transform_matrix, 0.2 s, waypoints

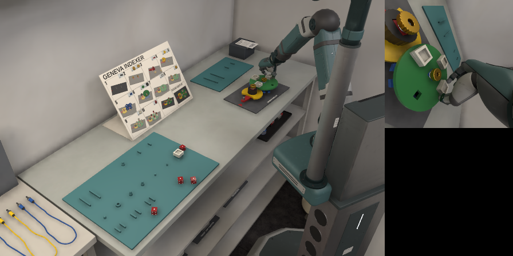R 654 -147 70, 16 -46 -87, 94 35 -1, 20, tips 15 22 124, 15 72 125, 6 43 74. Base. Camera -671 884 960, 73 -33 -60, -42 -91 -1
matrix: -0.311 0.937 0.162 0.654 0.816 0.350 -0.461 -0.147 -0.488 -0.011 -0.873 0.070; gripper: 0.020; thumb: 0.015 0.022 0.124; index: 0.015 0.072 0.125; middle: 0.006 0.043 0.074
base: 0.000 0.000 0.000

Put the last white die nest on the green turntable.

matrix: -0.310 0.937 0.161 0.655 0.815 0.349 -0.462 -0.150 -0.489 -0.012 -0.872 0.094; thumb: 0.015 0.023 0.124; middle: 0.006 0.043 0.075
